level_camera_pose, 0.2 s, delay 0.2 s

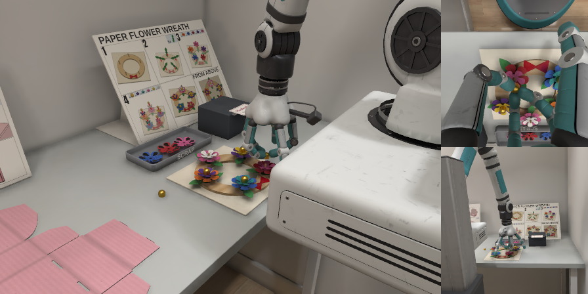R 112 387 734, 0 100 0, -100 0 3, 9, tips 0 -12 133, 94 -31 143, 8 10 133, -7 10 133, -90 -29 145. Base. Camera 442, 1 45 89, 100 -3 0
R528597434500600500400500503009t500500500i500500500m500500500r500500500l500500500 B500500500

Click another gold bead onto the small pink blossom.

R528599434499600500400499503000t500507495i495502502m496495496r504494495
